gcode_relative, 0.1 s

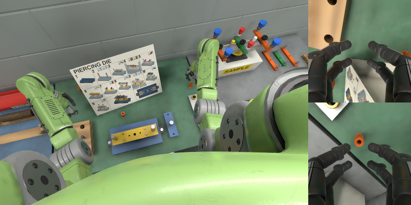R 497 -361 70, 1 0 -100, 64 77 0, 29, tips 18 -23 147, 18 22 146, -18 22 146, -18 -23 147. L 443 347 114, -1 -1 -100, 97 26 -1, 28, tips 18 22 146, 18 -22 146, -18 -22 147, -18 23 147. Base. Head -13 67. Camera 89 -14 826, 38 -9 -92, -23 -97 0

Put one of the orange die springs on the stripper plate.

T1 G91 G1 X0.0 Y0.0 Z0.0 A0.0 B0.0 C0.0 S29.4
T2 G91 G1 X20.4 Y7.0 Z-6.9 A0.4 B0.1 C0.8 S28.4
